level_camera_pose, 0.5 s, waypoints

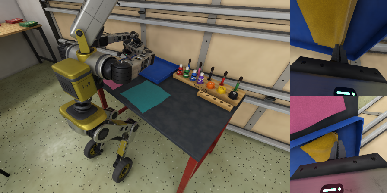R -162 609 1178, -8 91 41, -66 -36 66, 2. L -41 608 1310, 31 92 22, -71 7 70, 2. Base. Camera 648, -2 66 75, 100 3 0
R460652544492591541434464566002 L490652577531592522429507570002 B500500500

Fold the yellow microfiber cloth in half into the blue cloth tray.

R456654548492590542433464565005 L486654582531592522429507570004
